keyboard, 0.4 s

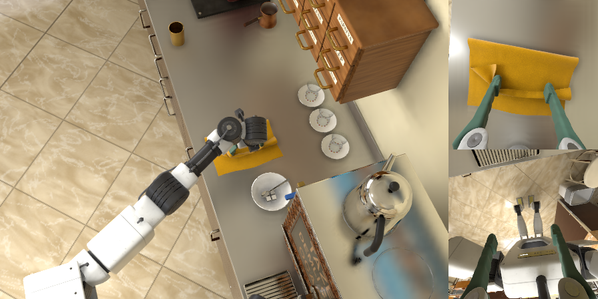R -20 1309 63, -34 93 -11, 31 1 -95, 124. L 79 1565 726, -7 97 23, 95 0 31, 100. Camera 1591, 0 91 41, 100 0 0

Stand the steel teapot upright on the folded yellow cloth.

L> a3 r1 s4 z24
